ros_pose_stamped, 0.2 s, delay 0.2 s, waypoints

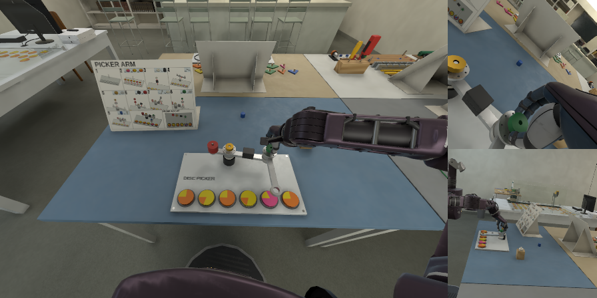R 466 -81 129, -1 1 -100, 98 17 0, 22, tips 11 22 104, 20 56 105, 5 57 105, -9 36 47, -18 35 43. Base. Camera 126 12 512, 62 12 -78, 19 -98 0
pose: {position: {x: 0.4660, y: -0.0813, z: 0.1287}, orientation: {x: -0.643, y: -0.766, z: -0.001, w: 0.004}}
gripper: {position: 0.0219}
thumb: {thumb_x: 0.0107, thumb_y: 0.0220, thumb_z: 0.1041}
index: {index_x: 0.0196, index_y: 0.0564, index_z: 0.1049}
middle: {middle_x: 0.0048, middle_y: 0.0565, middle_z: 0.1048}
ring: {ring_x: -0.0089, ring_y: 0.0357, ring_z: 0.0471}
little: {little_x: -0.0183, little_y: 0.0348, little_z: 0.0426}
base: {forward: 0.0000, left: 0.0000, turn_left: 0.000}

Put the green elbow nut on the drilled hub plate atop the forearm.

pose: {position: {x: 0.4675, y: -0.0790, z: 0.1287}, orientation: {x: -0.915, y: -0.403, z: 0.001, w: 0.003}}
gripper: {position: 0.0068}
thumb: {thumb_x: 0.0142, thumb_y: 0.0371, thumb_z: 0.1001}
index: {index_x: 0.0185, index_y: 0.0487, index_z: 0.1029}
middle: {middle_x: 0.0046, middle_y: 0.0480, middle_z: 0.1018}
ring: {ring_x: -0.0079, ring_y: 0.0349, ring_z: 0.0471}
little: {little_x: -0.0176, little_y: 0.0340, little_z: 0.0431}
base: {forward: -0.0005, left: -0.0003, turn_left: -0.001}
